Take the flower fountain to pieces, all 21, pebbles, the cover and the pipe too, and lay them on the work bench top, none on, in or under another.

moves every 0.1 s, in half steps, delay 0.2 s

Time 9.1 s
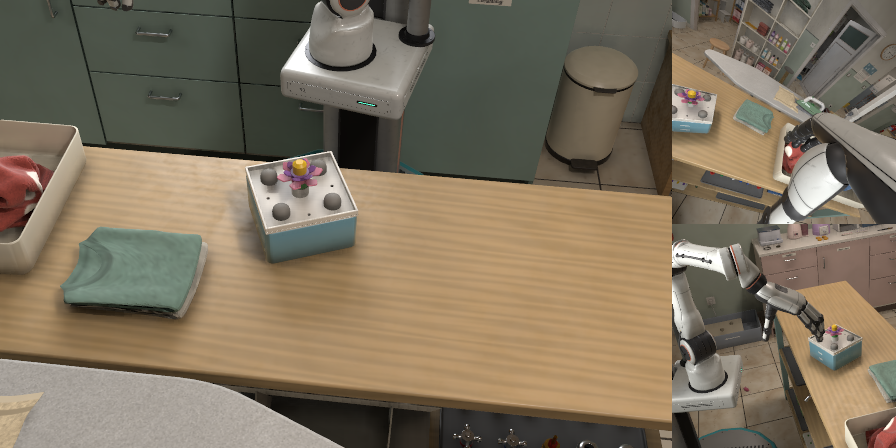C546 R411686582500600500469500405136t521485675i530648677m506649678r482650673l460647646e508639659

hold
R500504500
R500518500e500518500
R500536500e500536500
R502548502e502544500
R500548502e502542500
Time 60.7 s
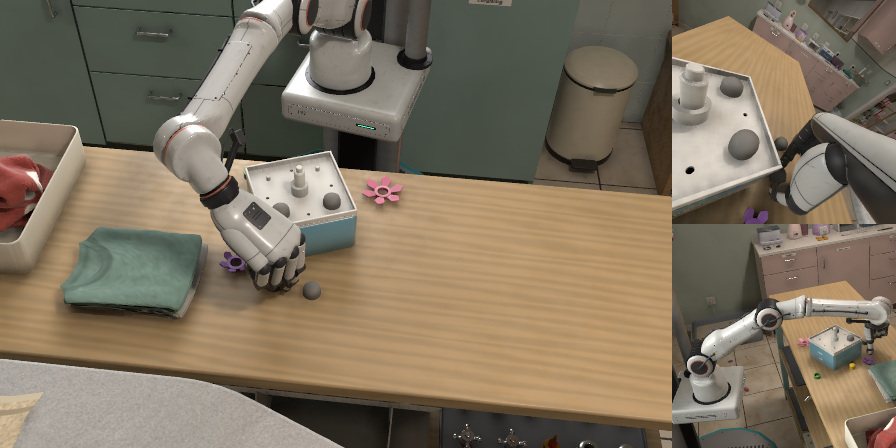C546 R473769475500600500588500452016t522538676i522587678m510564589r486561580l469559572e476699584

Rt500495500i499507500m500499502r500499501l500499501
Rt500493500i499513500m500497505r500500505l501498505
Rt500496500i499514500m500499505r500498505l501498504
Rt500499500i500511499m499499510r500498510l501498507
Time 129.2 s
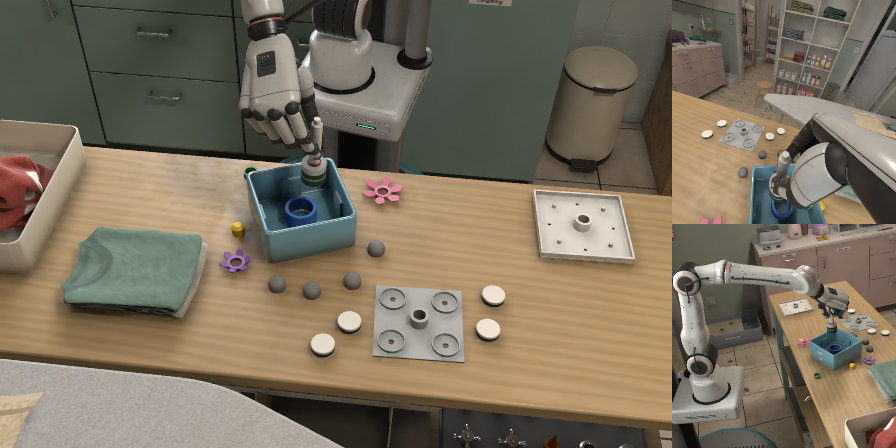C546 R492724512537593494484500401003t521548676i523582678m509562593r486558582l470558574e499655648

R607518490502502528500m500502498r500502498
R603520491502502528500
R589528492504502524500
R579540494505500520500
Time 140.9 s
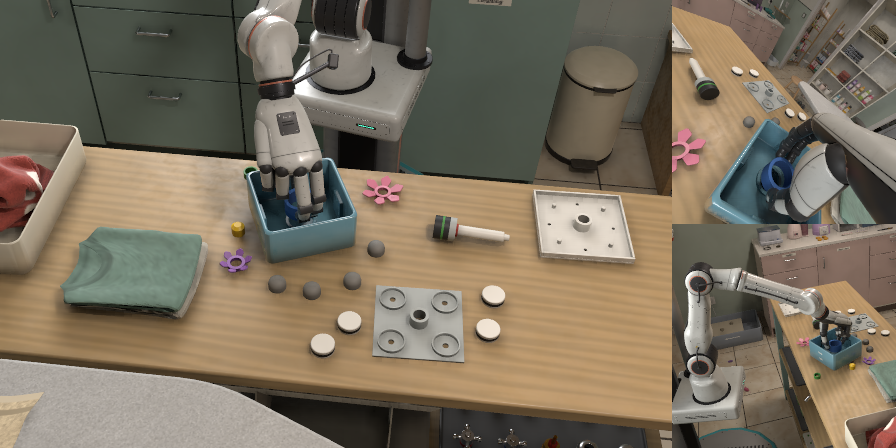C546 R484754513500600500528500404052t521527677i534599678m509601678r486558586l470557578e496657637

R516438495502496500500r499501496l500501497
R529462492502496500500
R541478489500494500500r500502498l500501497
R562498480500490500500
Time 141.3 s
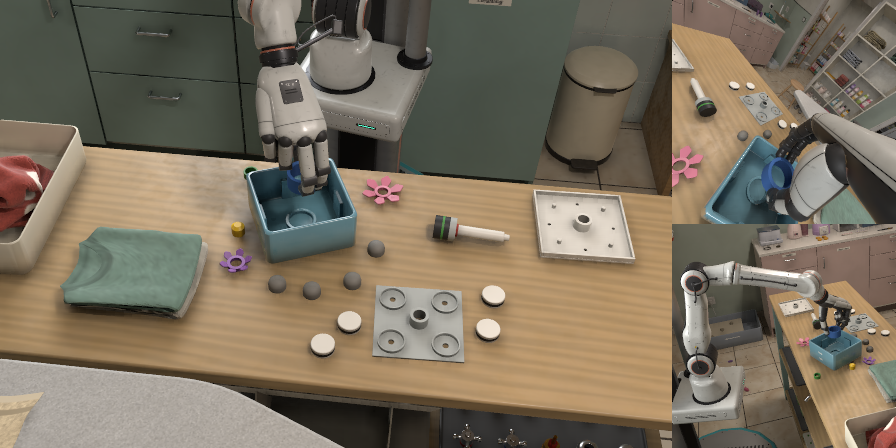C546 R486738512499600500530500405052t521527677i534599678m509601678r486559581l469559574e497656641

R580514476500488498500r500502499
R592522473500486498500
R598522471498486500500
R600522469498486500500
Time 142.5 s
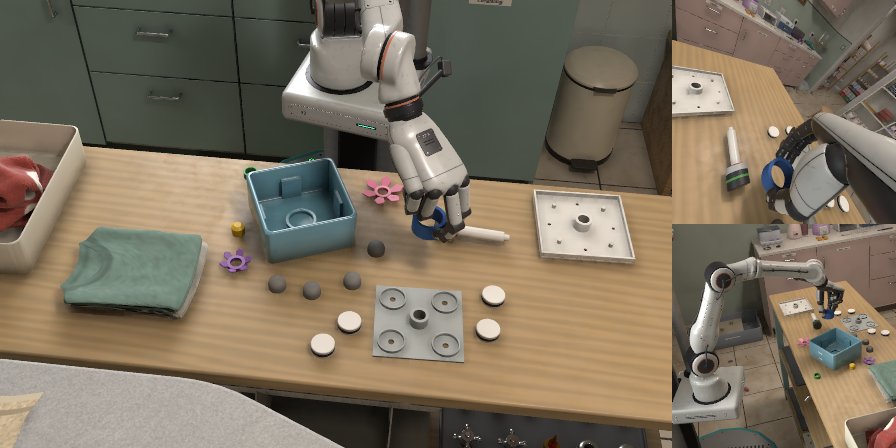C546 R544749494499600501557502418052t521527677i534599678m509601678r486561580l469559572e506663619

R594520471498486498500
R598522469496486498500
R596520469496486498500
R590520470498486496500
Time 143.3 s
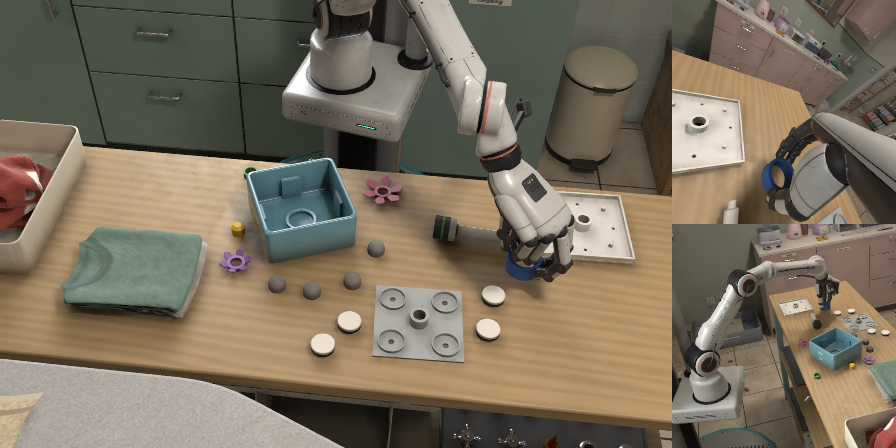C546 R584760481499600501573502431052t521527677i534599678m509601678r486561580l469559572e522680597

R502526498t501510499i499495499m500495499
R498516500t500503500i500498500m500498500
Rt500499500i500501500m500501500
Rt500499500i500502500m500502500
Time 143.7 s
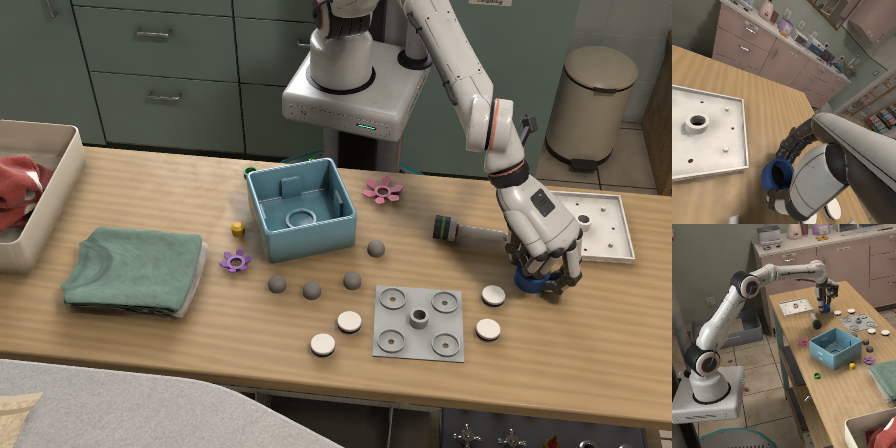C546 R587766480500600500574500432052t521527677i534599678m509601678r486561580l469559572e524684594

R498498502500500500500t500499500i500502500m500502500
Rt500498500i500503500m500503500
Rt500495500i500507500m500506500r500499502l500499502
Rt500495500i500510500m500507500r500498506
Rt500498500r500498505l501497507
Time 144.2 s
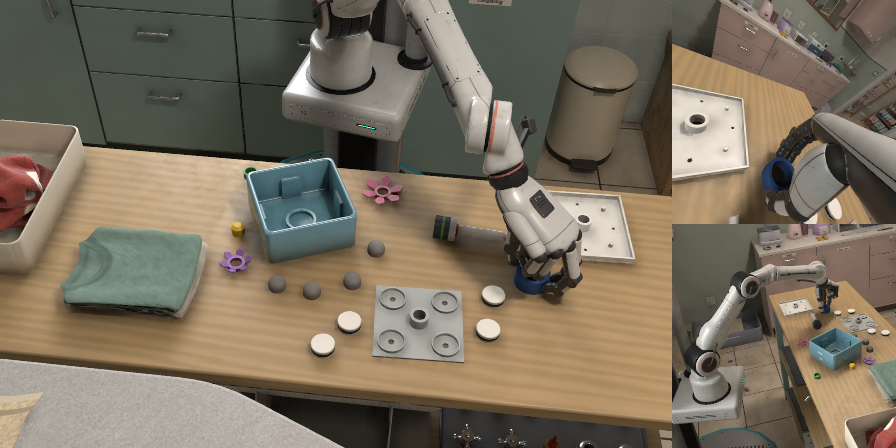C546 R587766480500600500574500432058t521524677i534602678m509605678r486561580l469559572e524684594

Rr500498509l501498504
Rt500501500i500501500l501498508
Rr500499507
Rr500500503l501499506
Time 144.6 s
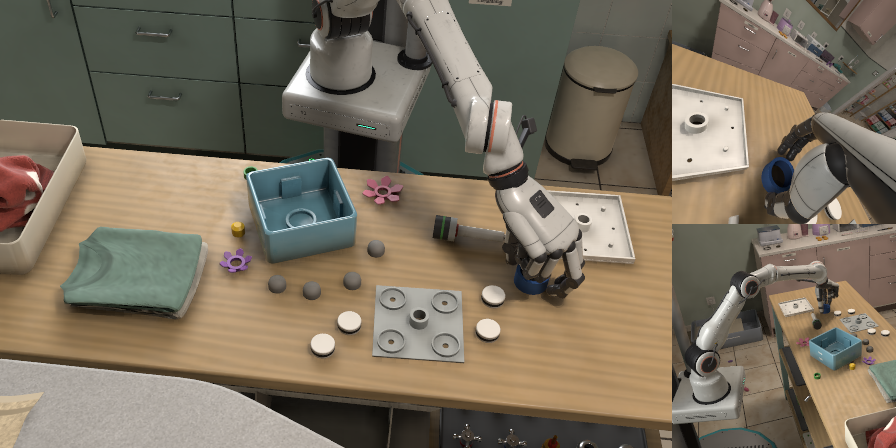C546 R587766480500600500574500432069t521521677i534611678m509611678r486558588l469556578e524684594

Rr500500502
Rr500500501
hold
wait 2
R498496504
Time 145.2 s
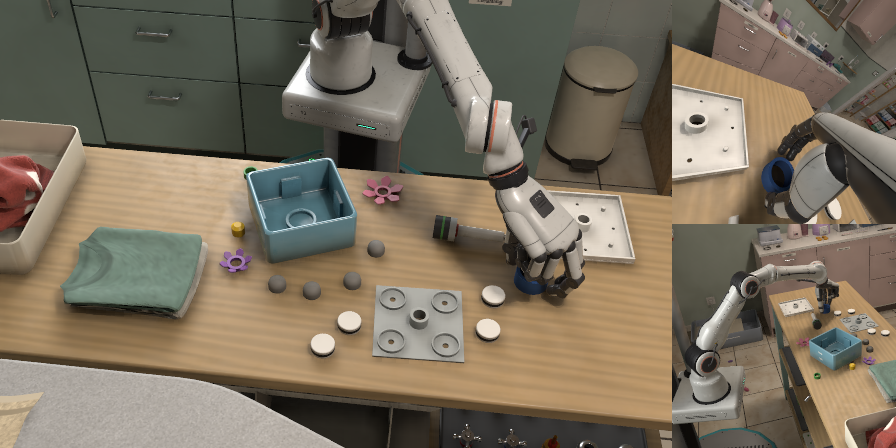C546 R587766480500600500574500432068t521521677i534611678m509611678r486557594l470555585e524684594

hold
hold
hold
R498472502
R498446504
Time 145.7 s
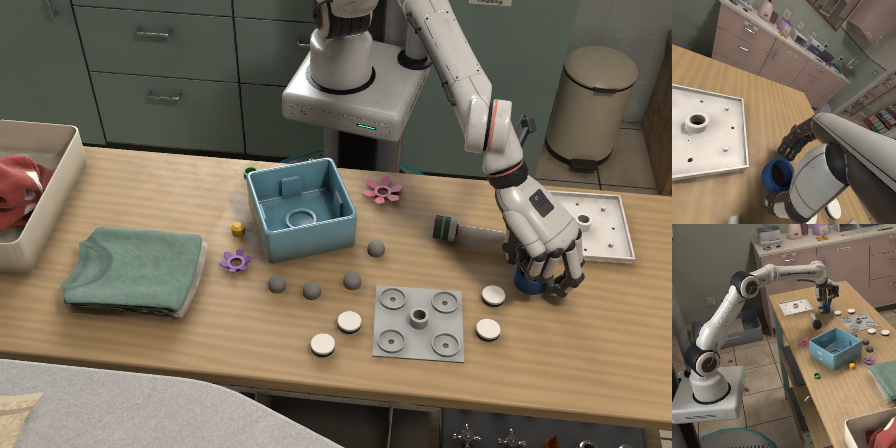C546 R587766480500600500574500432068t521522677i534611678m509611678r486557594l470555585e524684594

R491436509500494502500
R483450519502488504500t500503500i500497500m500497500
R472466528504482506500t500509500i500491500m500491500
R465480540506478506500t500512500i500488500m500488500
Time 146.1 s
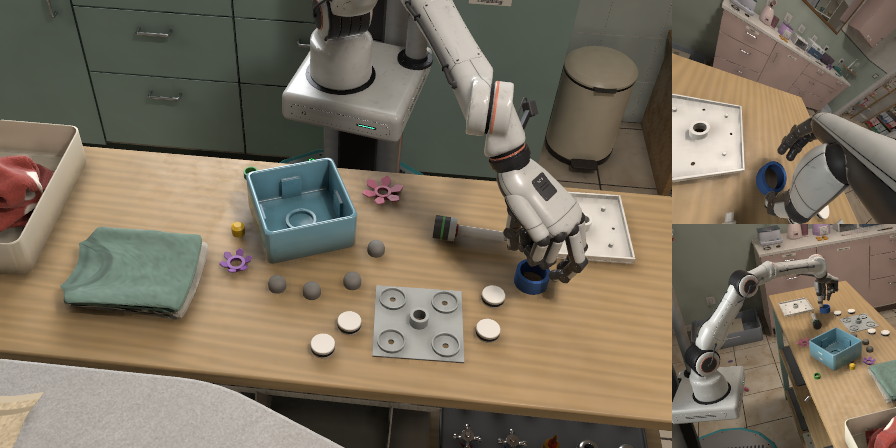C546 R586756481499600500576501435068t521522677i534611678m509611678r486557594l470555585e523682596

R454494551505470508500t500512500i500487500m500487500
R446496558505466510500t500510500i500487500m500487500
R443500562507464511500t500510500i500487500m500487500
R445500562509464511500t500511500i500494500m500494500
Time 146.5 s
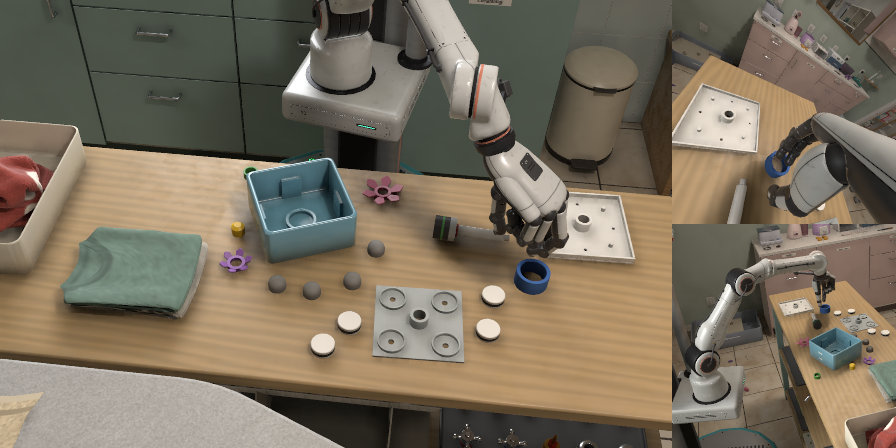C546 R577753490493600501586506450041t521534677i534597678m509597678r486557594l470555585e520678599

R446502558509464511500t500501499
R452502551509468511500t500504499i499496499m500496499r500500499l500501499
R472500532507482509500t500502500i500498500m500498500r500500501l500501500
Rt500503499i500498499m500499499r499500500
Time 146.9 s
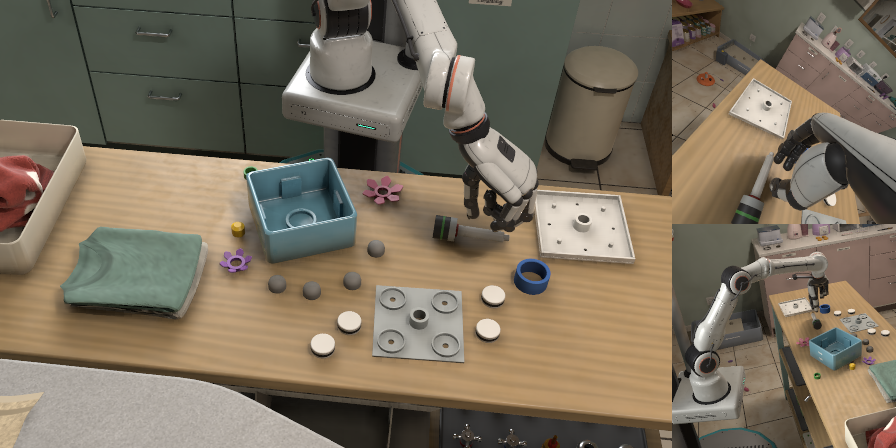C546 R565753502486599502596514475024t521543676i534589678m509588678r486557594l470555585e515673603

Rt500507499i500497499m500497499r500500497l501500498
R500500502502500500500t500499500i499500500m499500500r500499500l500499500
Rt500503500i499498500m500498500r500500499l500500499
Rt501506498i499497499m500498499r500501497l500501497
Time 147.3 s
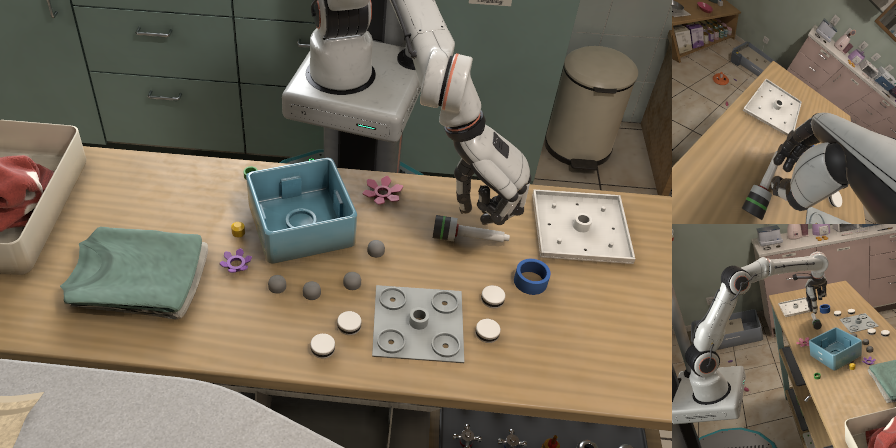C546 R563753504483598504596518480015t521548676i534584677m509584677r486557592l470556583e515673604

Rt500500501i501501501m500502501r500501501l501500501
Ri501503501
Rt499495502m500503501l500500502
Ri500501500r500500501l500500501
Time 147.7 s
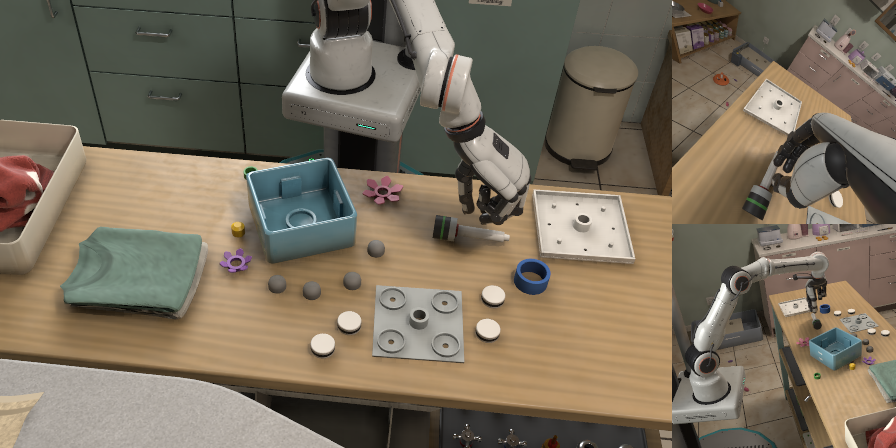C546 R563753504483598504596517480013t522550676i533584678m509585678r486557592l470556583e515673603

R500500502500500502500
R508512503501500512500
R516526503503500520500
R516536503503500518500
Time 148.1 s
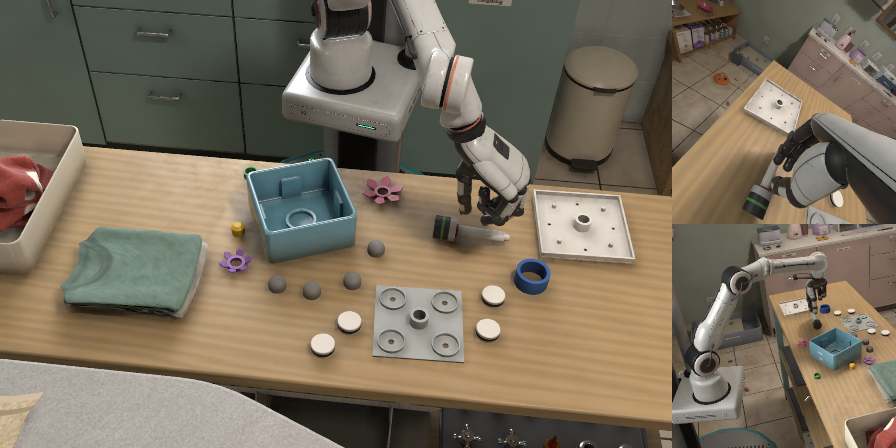C546 R563754504481598504596519480018t521547677i534586678m509586678r486557594l470556585e515674603

R506540502503500512500
R500532502
R500524504
R498518504
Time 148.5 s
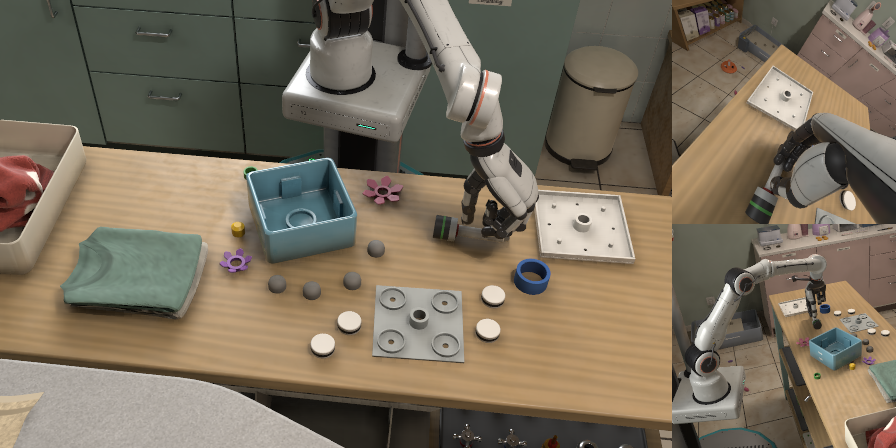C546 R565762505470595507593531480018t521547677i534586678m509586678r486557594l470556585e520677600

R496520504
Rm500505503
R492516503500500500500t500498500i500505501m501510505
R488516505498500494500t500496500i500507501m501513506
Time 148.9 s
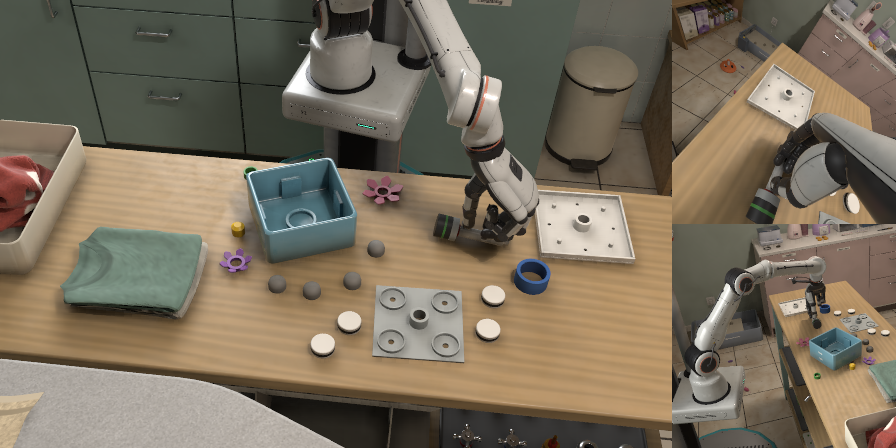C546 R566764505471595506593530480015t521547677i534584677m508581674r486557594l470556585e520678599

R484516505499500490500t500497500m501513506
R480516505499500488500t500491500i500511501m501519506
R481518507499502488500t500491500i499510501m501519506
R486520505t500489501i499509500m501520506
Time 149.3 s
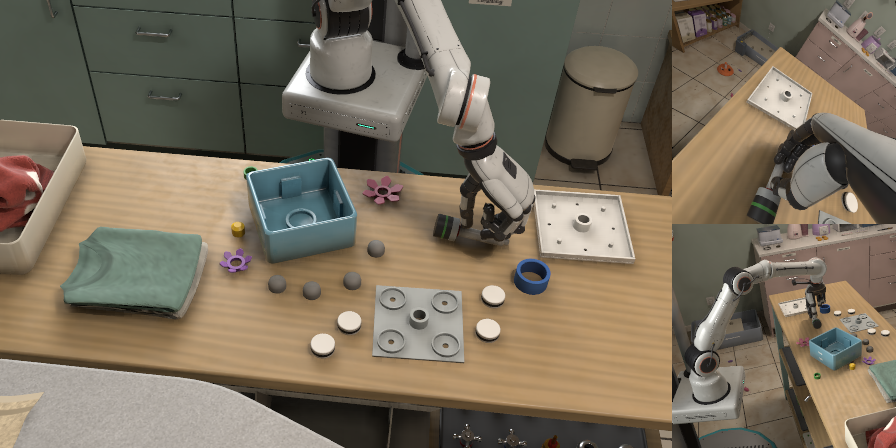C546 R565764505476597504595524480018t521547676i534588678m509584675r486557594l470556585e518676601

Rt500486502m501519506
R494520504502500500500t500485503m501518506
Rt500490503i500505501m501512505
Rt500497501i500501500m501504502r500500499l500500499
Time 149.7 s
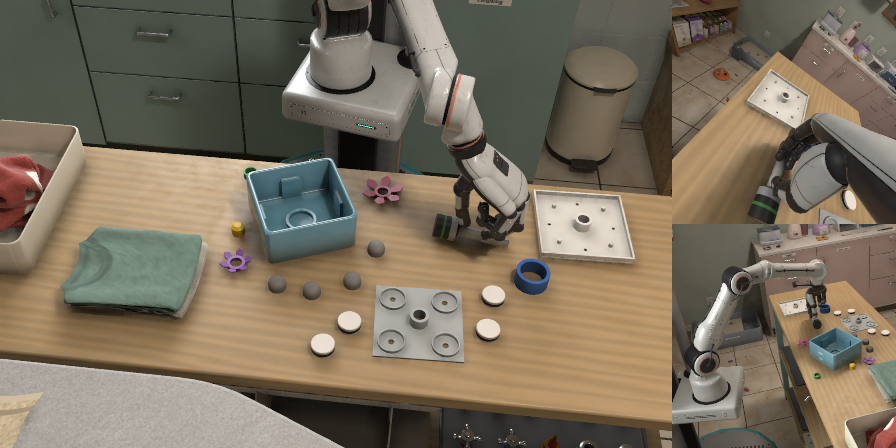C546 R564763505481598503596520479024t521546674i534595677m508589676r486557594l470556585e516674602

Rt501503500i499497500m500500501r500500496l501500496
Rt501506499i499495499m500498500
R494512504502500504500r500500496l501501496
R494504504504500506500t501505499r500500496l501501496
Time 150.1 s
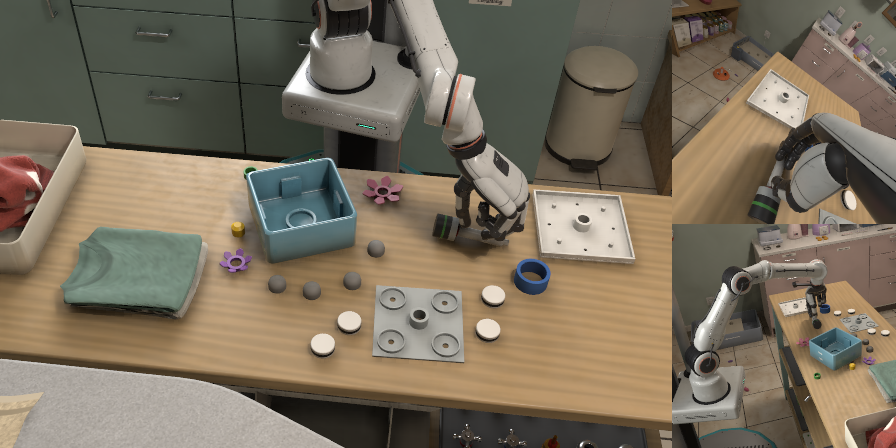C546 R564764505481598503596520479023t522547675i534595677m508589676r486557591l470556582e516674602

R494500504t500501500m500501501r500500496
Rt500497501i500499501m501503502l500500498
R494500504t499494501i500500501m501504502r499500500l501500500
R494500504498500498500t499491502i500502501m501507503r500500503l500500502
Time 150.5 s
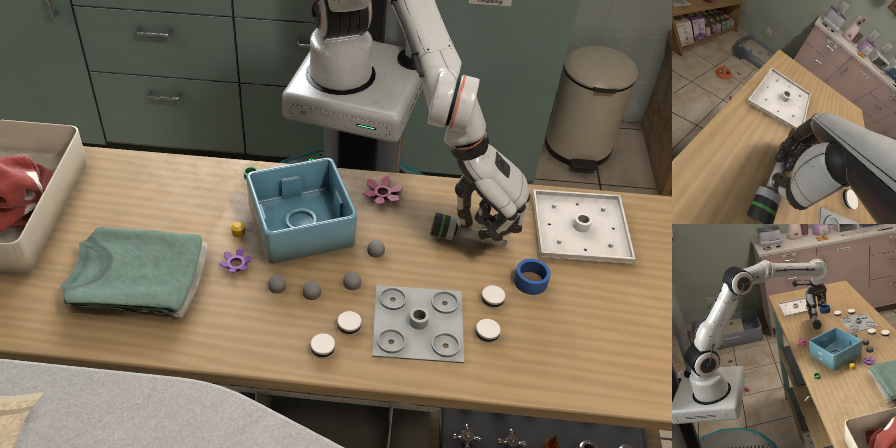C546 R563764505478597505595522479017t522551674i533592677m508586675r486557587l470557578e517675602

R492500503498500496500t499488502i500504500m500509502l500500505
R492500505500500496500t500491501i500502500m500508502r500500503
R492502505500500496500t500486501i500506500m500512502r500500503
R492502505i500503500m500510503r500500503l500500502
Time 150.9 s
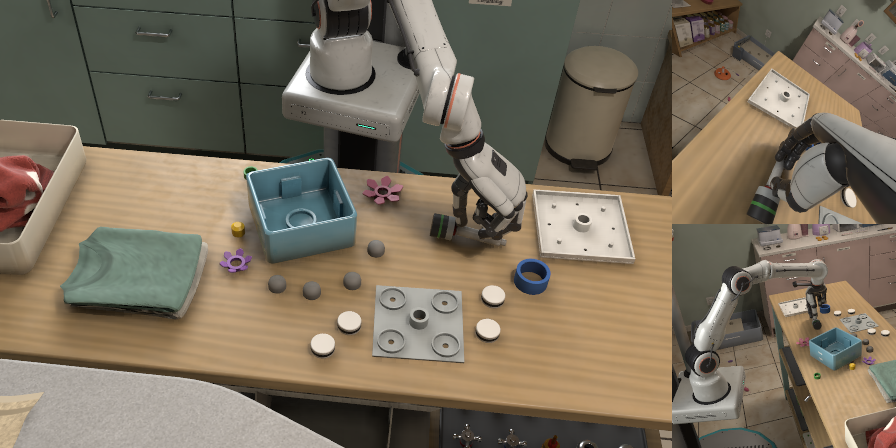C546 R563763505480598504596520479027t522544676i534594678m509590676r486557589l470556581e516674602

R490502505500500498500t500482502i500508500m501515503r500500503l500499502
R490502503500500496500i500506501m501512503
R490500503t499482502i499510501m501515503
R490500503498500498500t499486501
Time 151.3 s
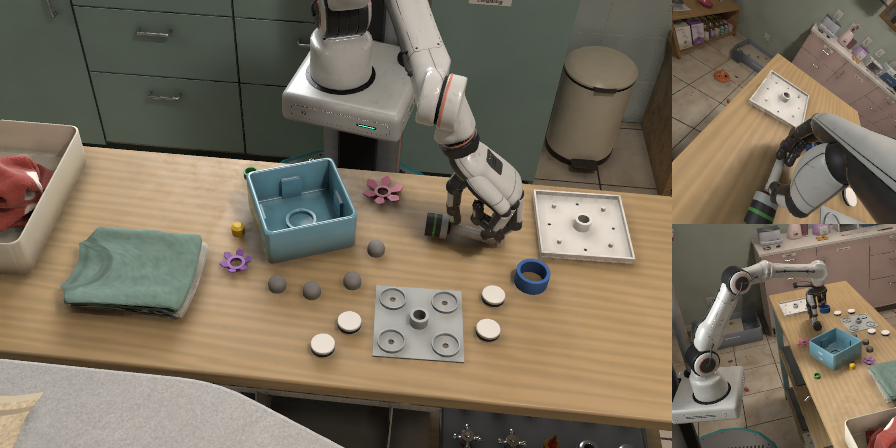C546 R562763506483598504596518479044t522534676i534599677m509600677r486557593l469556584e515673603

R490500505498500498500t499483500i499510500m500511500
R490500505m500506500
R492498503500500498500m500500499
R492496503t500504500i501499500m500495499
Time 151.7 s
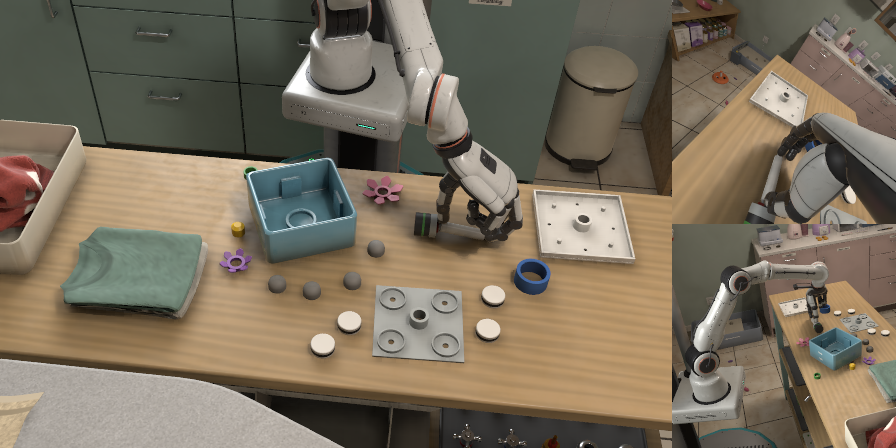C546 R560763506485599503597516479071t521519677i533609678m509614679r486557593l469555584e513673604

R494496504498500496500t501507500i501497500m500494499
R498496504498500494500t501508500
R498496502498500494500t500505500
R496496502498500494500
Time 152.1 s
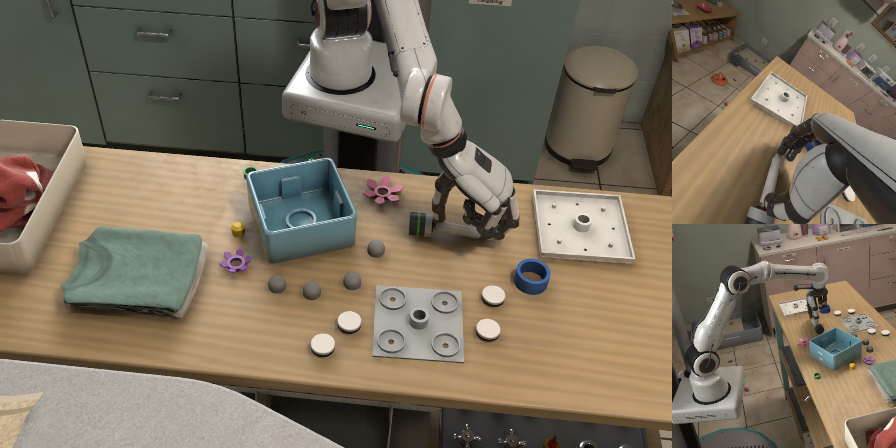C546 R559763506487599503597513479067t521521676i534609678m509609678r486557593l469555584e512672605

R496494504498500494500
R498492504498500494500
R498488502
R498484502500500498500
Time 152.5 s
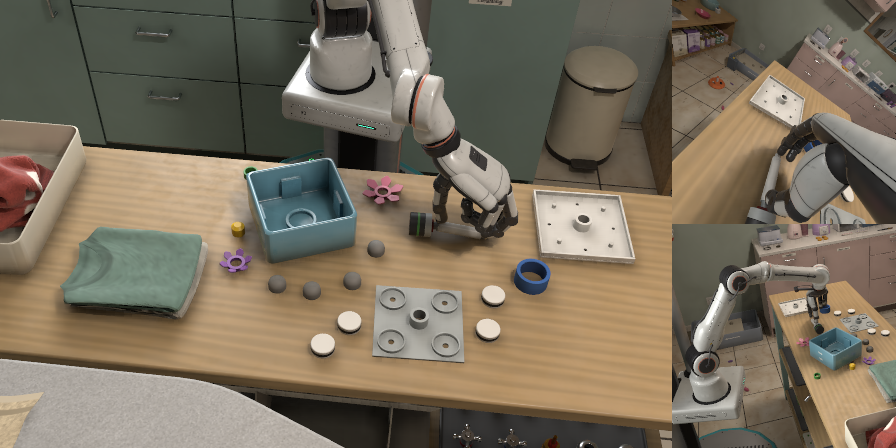C546 R559763506492600502597509479063t521525677i534608678m509609678r486557593l469555584e511671606

R500474502
R494464504t500502500i500497500m500497500
R471454508t500504500i500495500m500495500
R449454512t500504500i500495500m500495500
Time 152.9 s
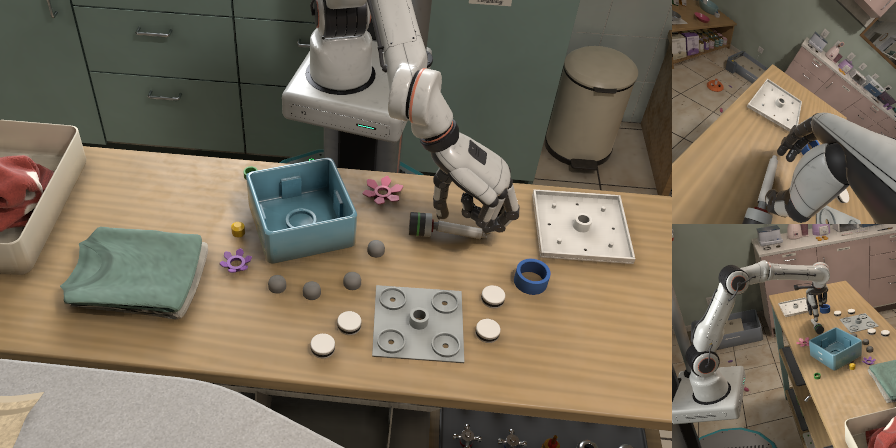C546 R559758506493600502598507479062t521525677i534608678m509608678r486557593l469555584e511671606

R461468511t500504500i500495500m500495500
R483488507t500504500i500495500m500495500
Rt500504500i500495500m500495500
Rt500504500i500495500m500495500
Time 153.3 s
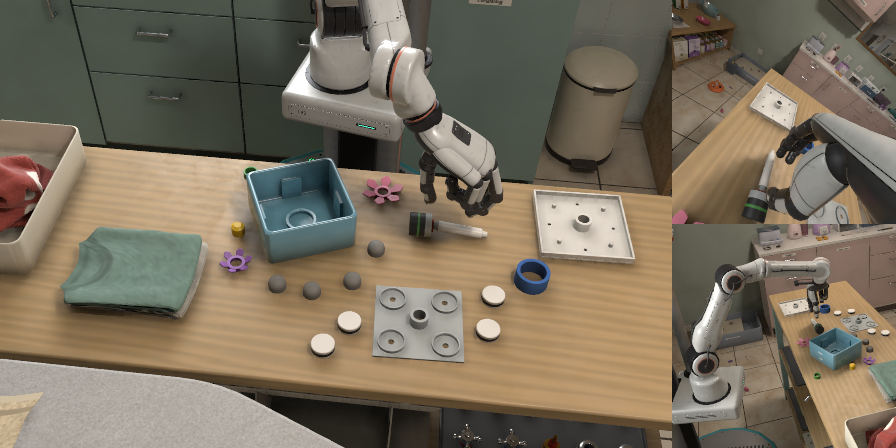C546 R551751508494600501598506479051t521529677i534602678m509602678r486557593l469555584e508668610

Rt500504500i500495500m500495500
Rt500504500i500495500m500495500
Rt500504500i500495500m500495500
Rt500504500i500495500m500495500
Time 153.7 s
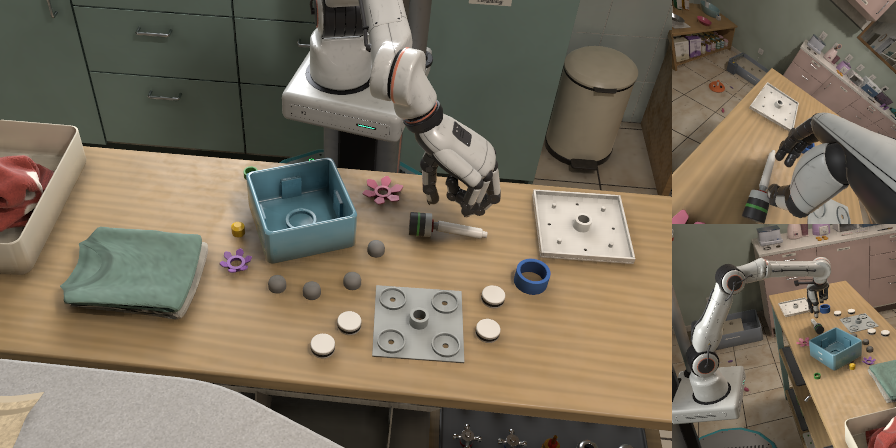C546 R552751508493600502598507479040t522534677i534595678m509595678r486557593l469555584e508668610

Rt500505500i500495500m500495500
Rt500505500i500495500m500495500
Rt500505500i500495500m500495500
Rt499505500i500495500m500495500
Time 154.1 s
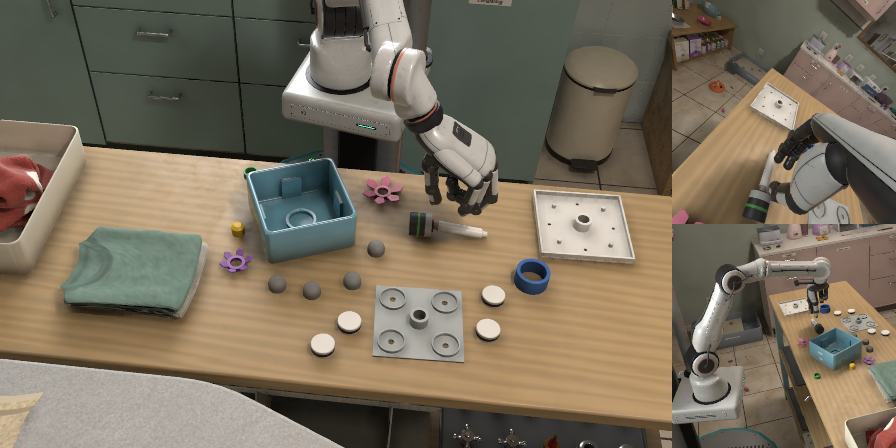C546 R552751508493600502598507479029t522539677i534589678m509589678r486557593l469555584e508668610

Rt499505500i500495500m500495500
Rt500505500i500495500m500495500
Rt500505500i500494500m500495500
Rt500505500i500494500m500495500
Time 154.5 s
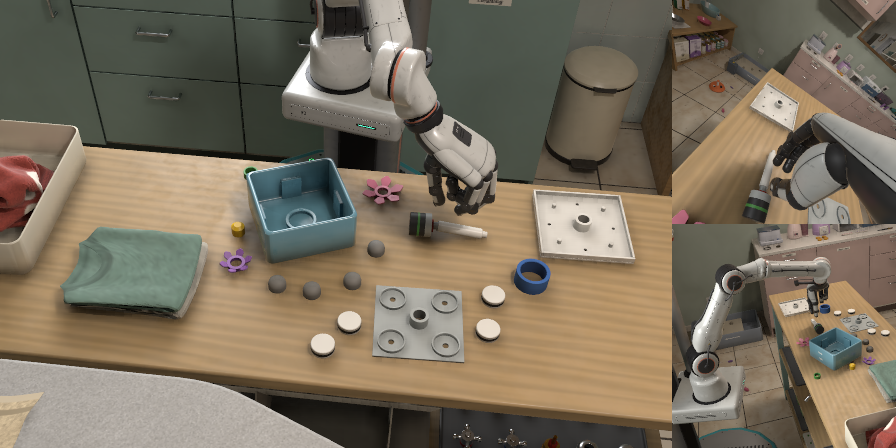C546 R552751508493600502598507479016t521545677i534583678m509583678r486557593l469555584e508668610

Rt500505500i500494500m500495500
Rt500505500i500495500m500495500
R500498502498506500500t500498500i500508500m500507500
R504500504498520500500t500490500i500518502m500515500
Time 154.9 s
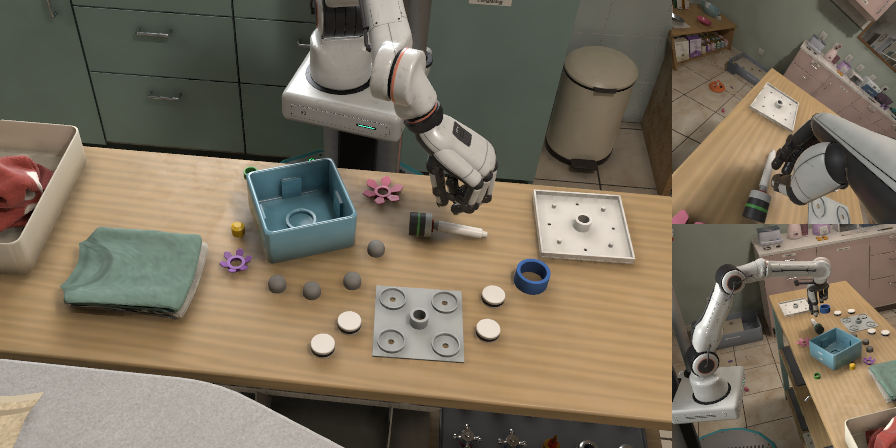C546 R552751508493600502598507479003t522551677i534576678m509576678r486557593l469555584e508668610

R506502506496534502500t500485500i500520500m500517500
R508504507496538502500t500488500i500513499m500513500
R508502507494538502500
R506502504494538502500
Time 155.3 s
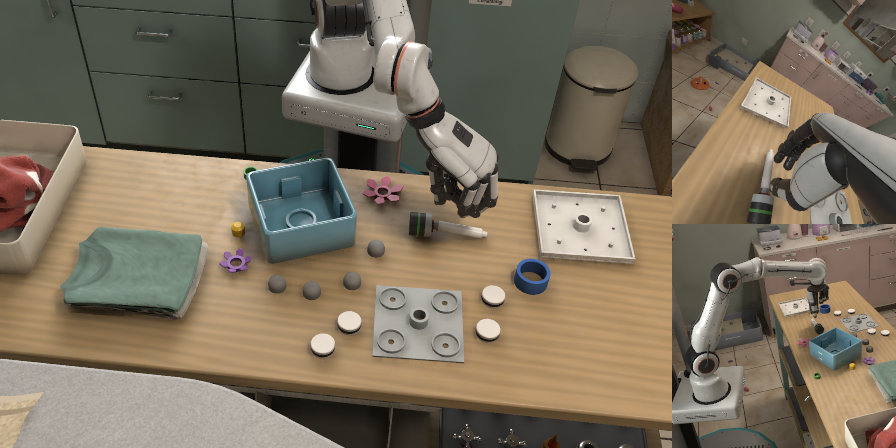C546 R553752508493600502592508462029t521541677i534593679m509591678r486557593l469555584e508666614

R508502505494538502500
R508504505494540502500
R508504507494538502500
R508502507494538502500
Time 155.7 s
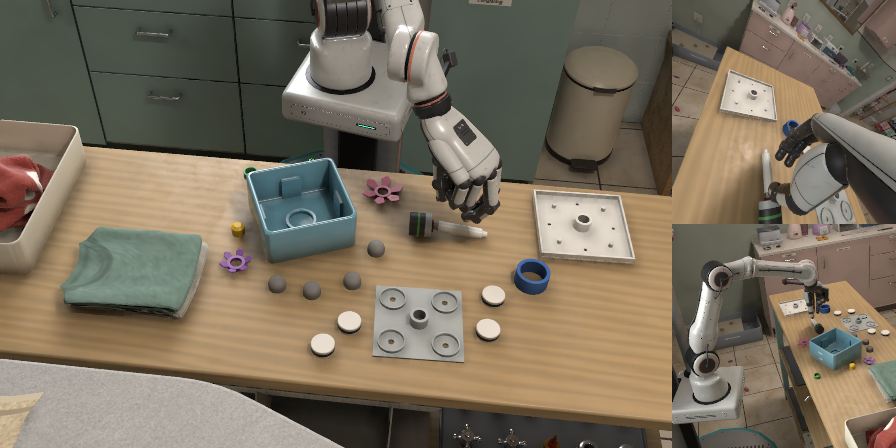C546 R554753508492600502578507437038t521537677i534596678m509596678r486557593l469555584e508662622

R508502507494538502500
R508502505496538502500
R508502505496538502500
R508504505494538504500
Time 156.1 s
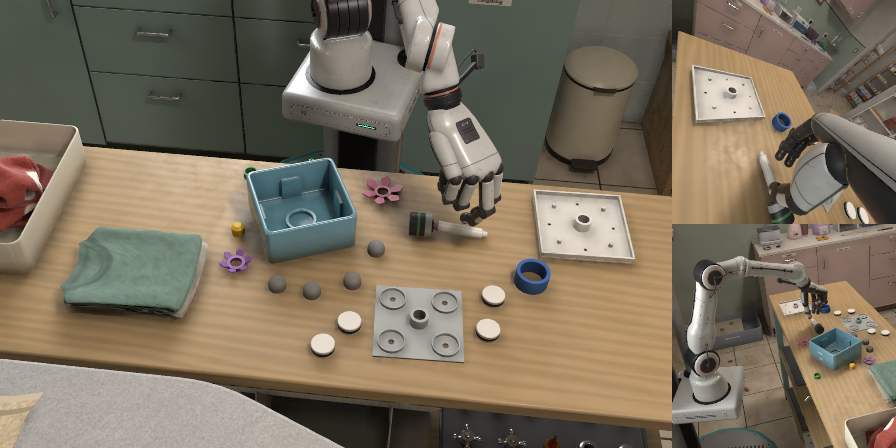C546 R556754509492600501556505417038t521537677i534596678m509596678r486557593l469555584e509660628

R508504505494538504500
R508504507496538504500
R508502505496538504500
R508502503496536504500
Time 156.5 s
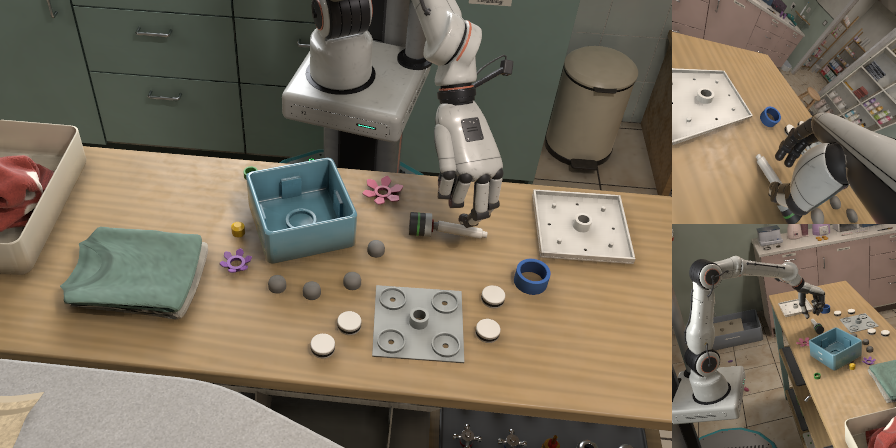C546 R558756510491600501529504404038t521537677i534596678m509596678r486557593l469555584e511659631

R508504505496538504500
R508504505496538504500
R506502502496532504500
R502500502498518502500
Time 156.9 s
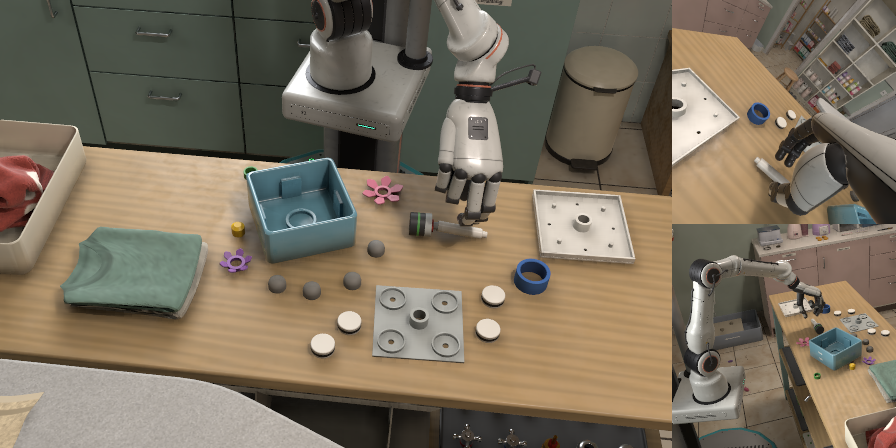C546 R560757511490600501501501400038t521537677i534596678m509596678r486557593l469555584e514660631

hold
hold
hold
hold
hold
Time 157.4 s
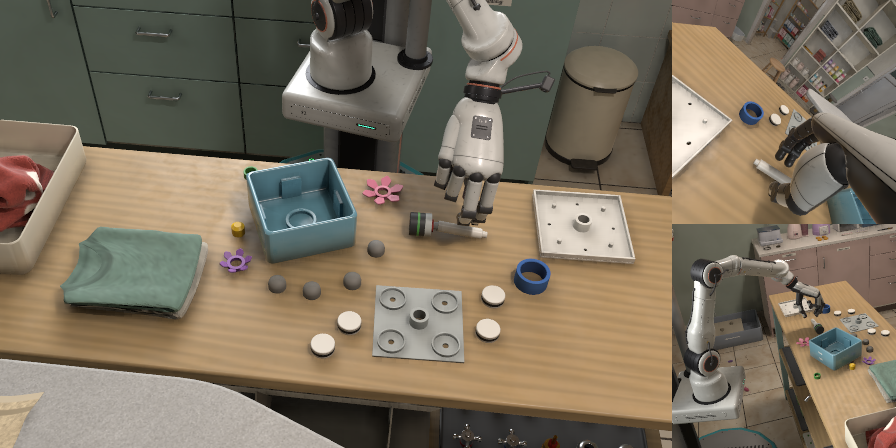C546 R560757511490599501489500401038t521537677i534596678m509596678r486557593l469555584e516660630

hold
R497512490
R495526480
R495538484
R494538494t500504500i500498500m500497500
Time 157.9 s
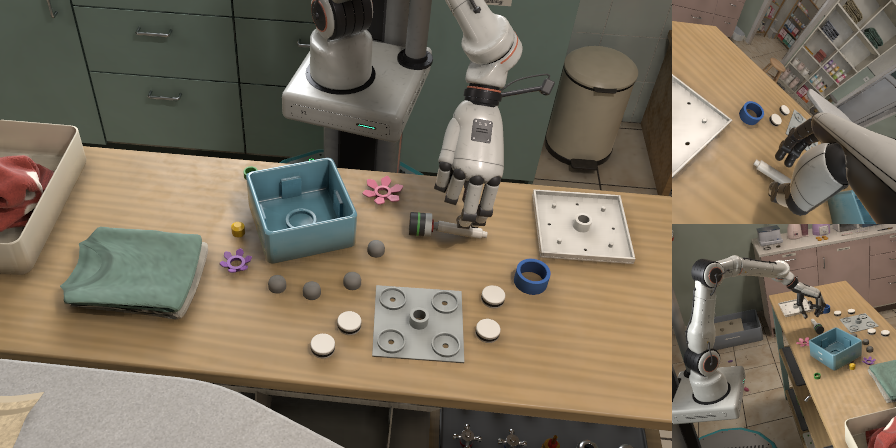C546 R560759509489599501490500401038t521537677i534596678m509596678r486557593l469555584e517661629

R496532500t500506500i500495500m500495500
R498526502t500506500m500495500
R500512502t500505500i500495500m500495500
R500504502t500504500i500495500m500495500
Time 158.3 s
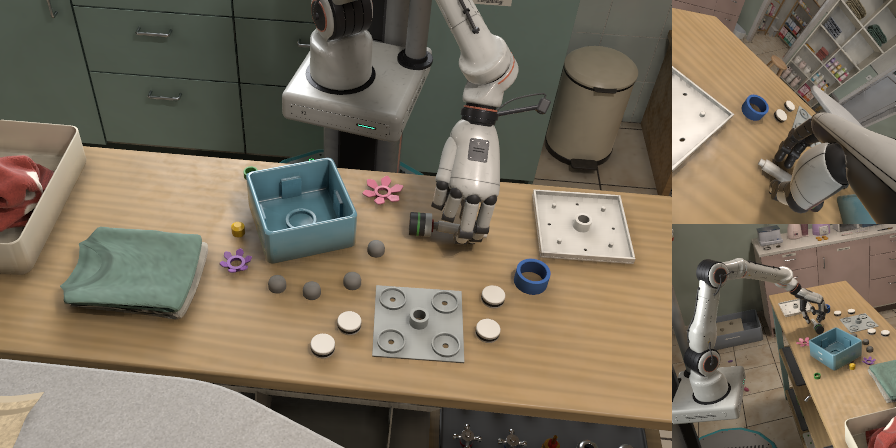C546 R560767507489599501490500401030t522541677i534593678m509592678r486557593l469555584e518663624

Rt500504500i500495500m500495500
R498500502t500505500i499495500m500495500
Rt500505500i499495500m500494500
Rt499500500i500495500m500500499
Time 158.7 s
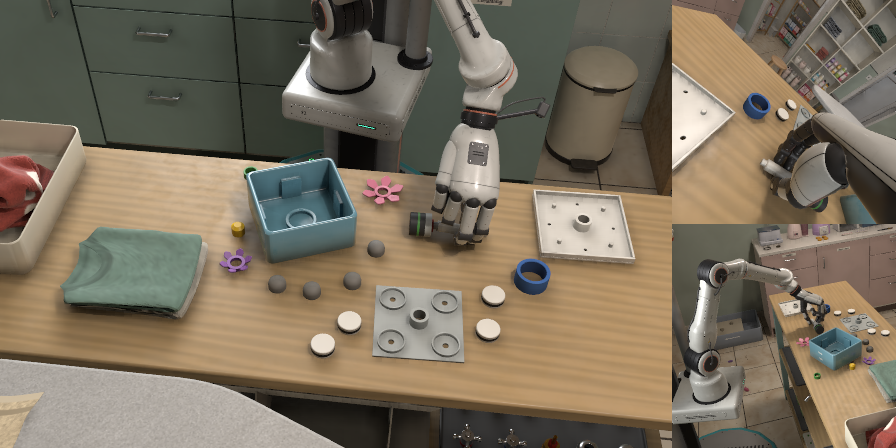C546 R560768507490599501490500401019t522546677i534587678m509587678r486557593l469555584e519663624

Rt500504499i500499500m500498499
Rt500508497i499498499m500497498r500501498l501500498
Rt501512496i499497498m500495498r500500496l501501496
Ri499496498r500500496
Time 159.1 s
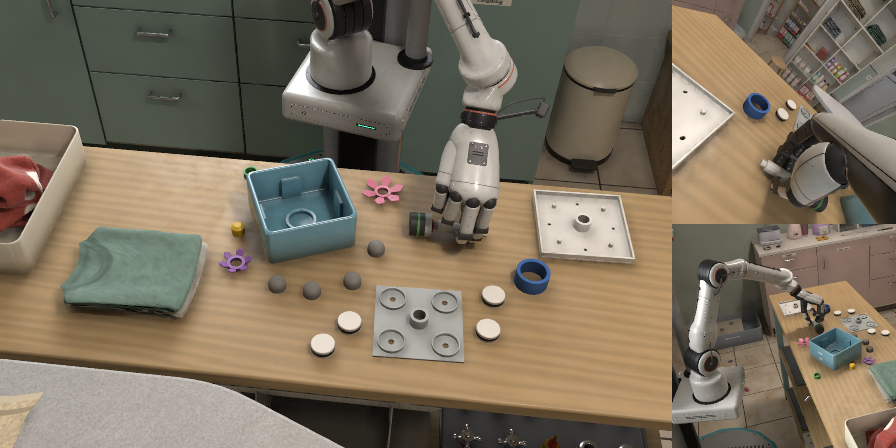C546 R560768507490599501490500401017t522547677i534585679m509585678r486557593l469555584e519663624

Ri499495498m499494498r500500496l501501496
R498496502500500494500r499500496l501501497
R496492502499500486500r499500496l501501497
R496490504497500484500r500501496l500501497
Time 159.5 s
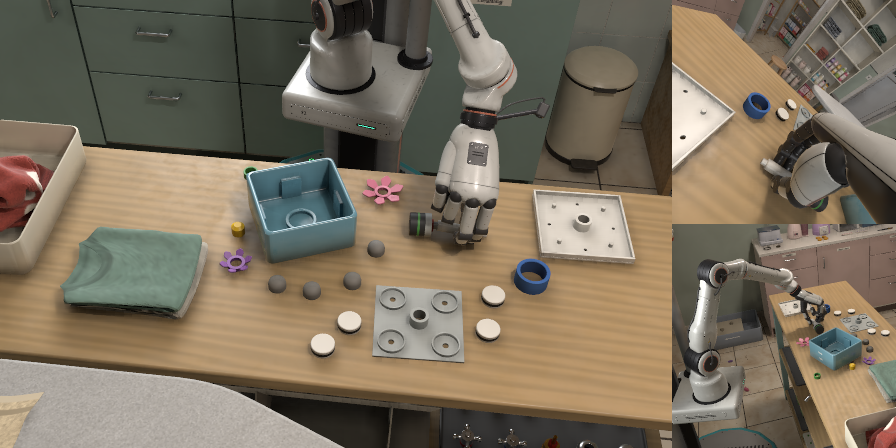C546 R560769507490599501490500401015t522548676i533585678m509585678r486557588l470557579e519663624

R498492502497500484500
R504494500r500501496l500501497
R510496501500500496500
R518498501t500510498r499501497l500501497
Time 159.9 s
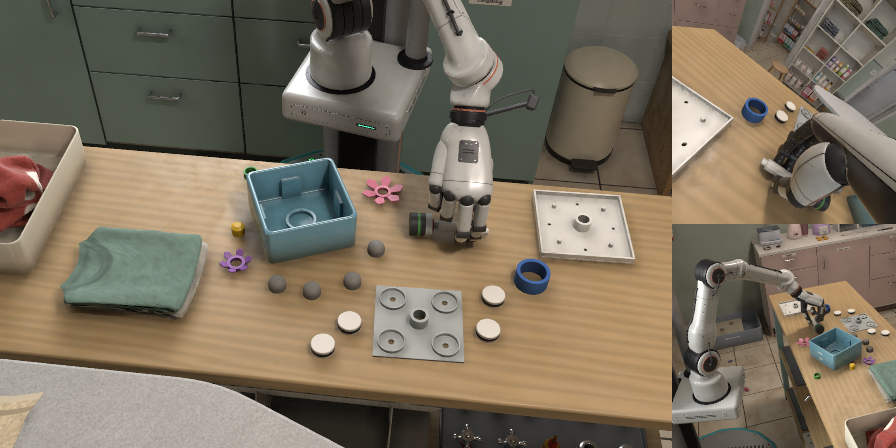C546 R560767507501600500490500401015t522548676i533585678m509585678r486558584l470558576e516661626

R520498499
R522498500r500502498
R522498500
R516498499
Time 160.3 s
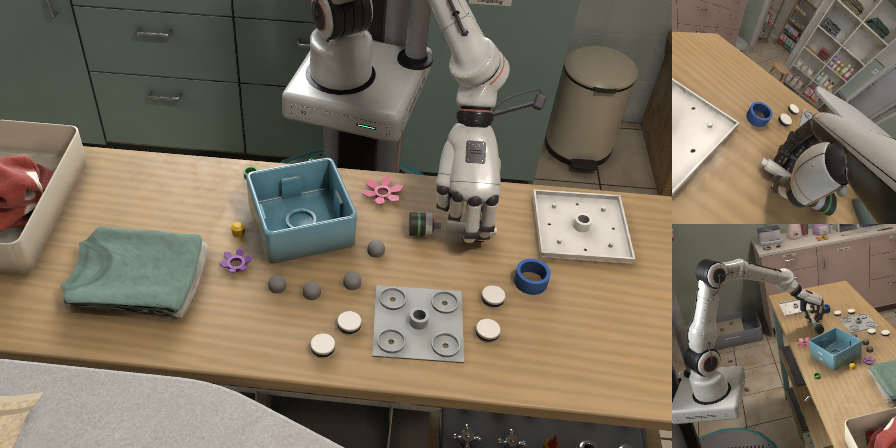C546 R564767507501600500490500401016t522548677i533585678m509585678r486559580l469559573e517662625

Rr499502499
hold
hold
R496476498
R495458490
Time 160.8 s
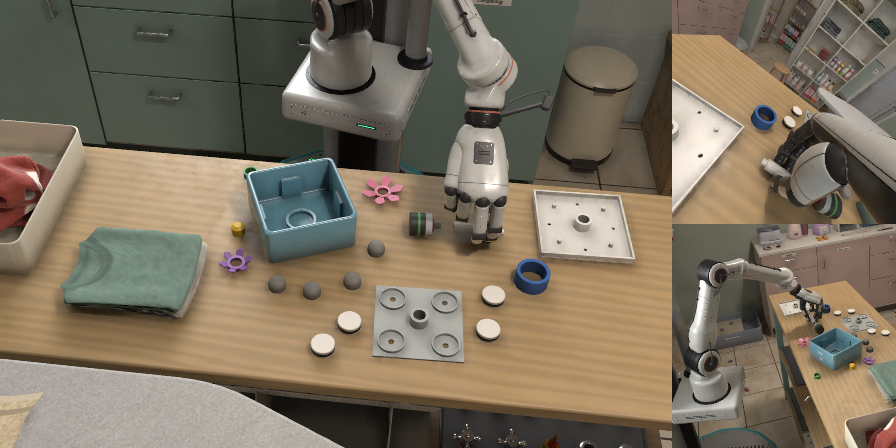C546 R567767507502600500490500401016t522548677i533585678m509585678r486561579l469559572e519663624

R492456473
R489472459
R484494441
R481512432
